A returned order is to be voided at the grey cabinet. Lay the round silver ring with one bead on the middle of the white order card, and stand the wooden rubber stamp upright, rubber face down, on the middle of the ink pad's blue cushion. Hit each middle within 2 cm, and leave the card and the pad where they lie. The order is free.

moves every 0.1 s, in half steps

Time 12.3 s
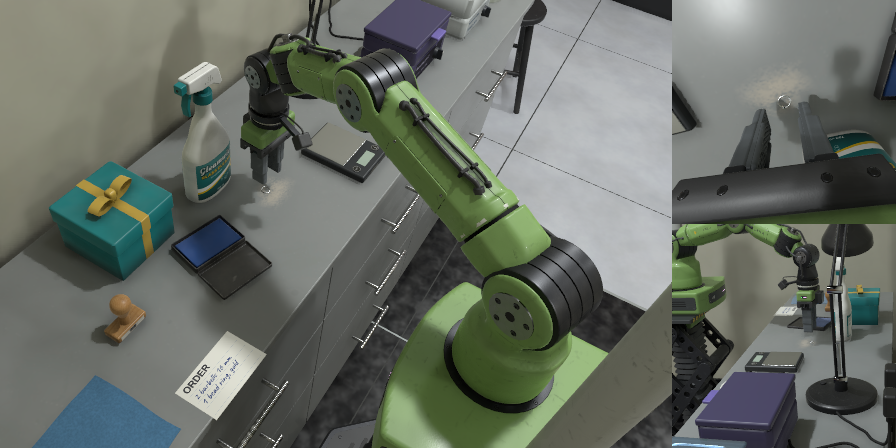C548 R490701460500600500442500419032e527614413

R504542502
R504548504
R502536504
R502526500
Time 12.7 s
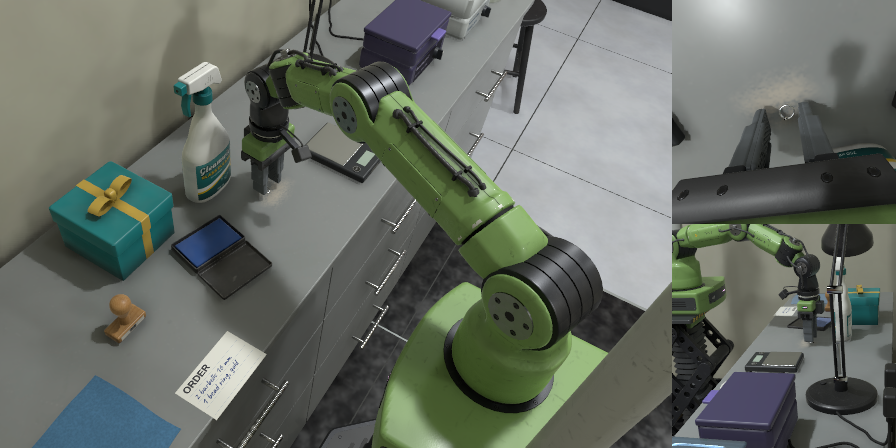C548 R490709460500600499442500419032e526621415

R502518498
R500508498
hold
hold
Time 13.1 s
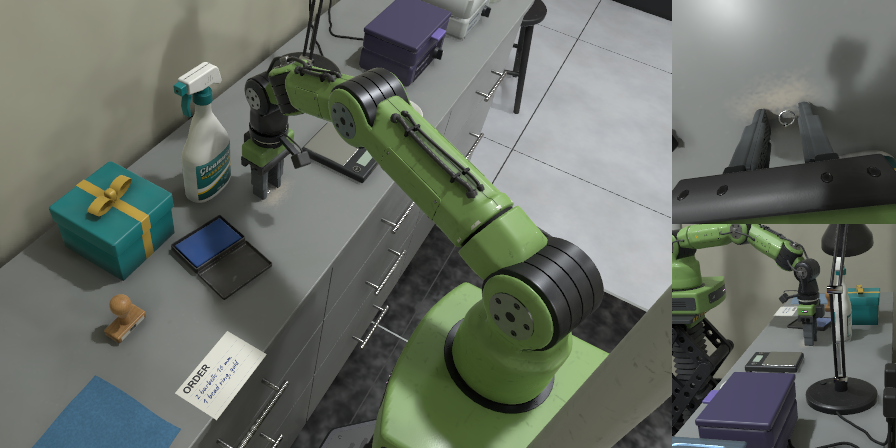C548 R490712460500600500442500419032e526623415

R502500498500498500483
hold
R502500498500500500500
hold
